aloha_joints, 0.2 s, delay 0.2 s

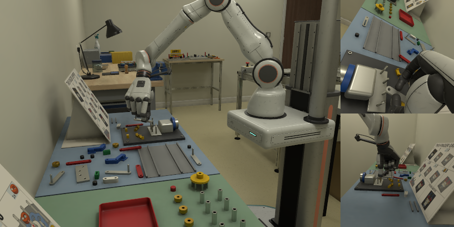R joints 36 30 102 21 74 -145, 535 -191 877, -1 0 -100, 45 89 0, 2, tips 24 49 155, 26 80 157, 9 64 89, -14 61 80, -31 59 72. Torso joints 505. Base. Camera 804 1018 1264, -29 -92 -28, -95 31 -2
[0.633, 0.515, 1.788, 0.366, 1.288, -2.525, 0.01, 0.024, 0.049, 0.155, 0.026, 0.080, 0.157, 0.009, 0.064, 0.089, -0.014, 0.061, 0.080, -0.031, 0.059, 0.072, 0.505, 0.000, 0.000, 0.000]

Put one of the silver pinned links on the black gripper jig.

[0.625, 0.534, 1.770, 0.338, 1.311, -2.564, 0.00, 0.026, 0.061, 0.150, 0.028, 0.070, 0.151, 0.009, 0.064, 0.089, -0.015, 0.061, 0.079, -0.030, 0.059, 0.073, 0.505, 0.000, 0.000, 0.000]
